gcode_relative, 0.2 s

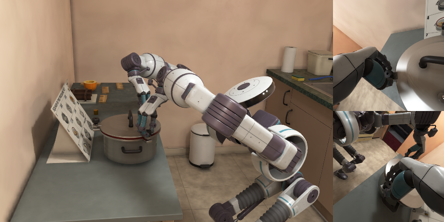R 536 -396 176, 0 0 -100, 0 100 0, 26, tips 21 35 152, 34 82 154, 8 82 154. L 624 -112 176, -1 0 -100, -86 -50 0, 26, tips 20 -35 153, 33 -82 154, 9 -81 153. Base. Camera 1144 1121 762, -41 -84 -34, -90 43 4

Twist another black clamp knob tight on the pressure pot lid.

T1 G91 G1 X0.4 Y-0.3 Z0.0 A0.0 B0.0 C0.0 S10.7
T1 M100 (index) -0.1 -1.1 0.5
T1 M100 (middle) 0.4 -1.4 -0.6
T2 G91 G1 X0.0 Y0.0 Z0.0 A0.0 B0.0 C0.0 S10.9
T2 M100 (index) 0.1 2.4 -0.4
T2 M100 (middle) 0.4 1.2 0.1
